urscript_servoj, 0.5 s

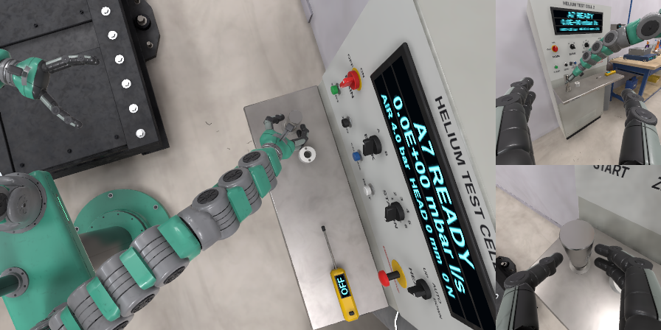R joints 0 16 -10 15 46 9 47, 887 45 971, 63 37 -69, 50 -86 0, 47, tips 0 -32 145, 12 32 146, -12 32 146. L joints 60 2 25 36 40 19 -45, 462 299 1171, 75 -66 -7, -66 -74 -13, 126, tips 0 75 145, 12 -74 147, -12 -74 147. Camera 696 -81 2007, 3 7 -100, 90 -44 0
servoj([-0.0049, 0.2839, -0.1736, 0.2684, 0.8085, 0.1607, 0.8162]) # right
rq_move(161) # right
set_thumb([0.000, -0.032, 0.145]) # right
set_index([0.012, 0.032, 0.146]) # right
set_middle([-0.012, 0.032, 0.146]) # right
servoj([1.0526, 0.0303, 0.4414, 0.6215, 0.7051, 0.3394, -0.7909]) # left
rq_move(0) # left
set_thumb([0.000, 0.075, 0.145]) # left
set_index([0.012, -0.074, 0.147]) # left
set_middle([-0.012, -0.074, 0.147]) # left

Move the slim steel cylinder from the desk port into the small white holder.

servoj([-0.0010, 0.2957, -0.1769, 0.2577, 0.7948, 0.1576, 0.8334]) # right
rq_move(189) # right
set_thumb([0.000, -0.024, 0.145]) # right
set_index([0.012, 0.025, 0.147]) # right
set_middle([-0.012, 0.024, 0.147]) # right
